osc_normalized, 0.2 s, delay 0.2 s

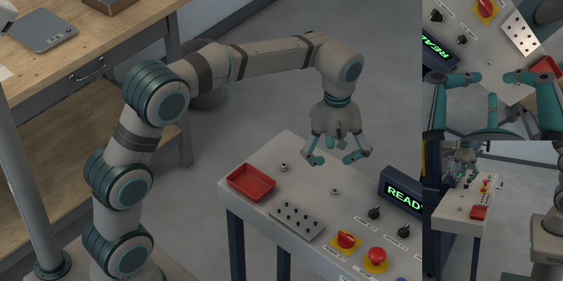R 557 -146 126, 0 0 -100, -26 97 0, 50, tips 0 -36 168, 29 17 165, -29 17 166. Camera -428 -825 1338, 48 54 -70, 71 -71 -6

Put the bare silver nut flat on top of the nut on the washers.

[0.016, -0.029, -0.146, 0.000, -0.005, 0.013, 0.68, 0.000, 0.008, 0.002, -0.010, -0.006, 0.001, 0.010, -0.007, 0.000]
